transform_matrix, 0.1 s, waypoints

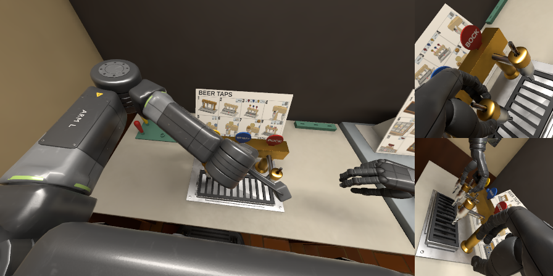R 251 -387 223, 14 38 -91, 31 86 41, 26, tips 15 26 124, 24 67 126, 7 68 126, -10 40 66, -21 39 60. L 279 -84 197, -1 0 -100, -87 49 1, 30, tips 15 -25 124, 24 -70 125, 6 -69 125, -10 -41 57, -21 -41 52. Base. Head 7 52. Camera 75 6 625, 60 8 -80, 12 -99 0
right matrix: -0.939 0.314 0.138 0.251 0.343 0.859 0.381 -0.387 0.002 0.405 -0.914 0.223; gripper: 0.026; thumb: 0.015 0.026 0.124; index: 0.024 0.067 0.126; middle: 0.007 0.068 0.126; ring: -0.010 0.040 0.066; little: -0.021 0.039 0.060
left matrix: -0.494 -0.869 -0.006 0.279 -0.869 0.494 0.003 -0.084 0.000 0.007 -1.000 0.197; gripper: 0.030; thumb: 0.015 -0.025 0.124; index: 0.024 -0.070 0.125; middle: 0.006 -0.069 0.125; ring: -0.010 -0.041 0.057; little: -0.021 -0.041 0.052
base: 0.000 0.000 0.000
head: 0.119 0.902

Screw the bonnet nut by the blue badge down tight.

right matrix: -0.939 0.314 0.137 0.251 0.343 0.859 0.380 -0.387 0.002 0.404 -0.915 0.222; gripper: 0.027; thumb: 0.015 0.025 0.124; index: 0.024 0.066 0.126
left matrix: -0.620 -0.784 -0.005 0.279 -0.785 0.620 0.005 -0.085 -0.001 0.007 -1.000 0.196; gripper: 0.016; thumb: 0.015 -0.035 0.122; index: 0.023 -0.064 0.124; middle: 0.006 -0.064 0.123; ring: -0.010 -0.041 0.058; little: -0.021 -0.041 0.051
head: 0.116 0.902
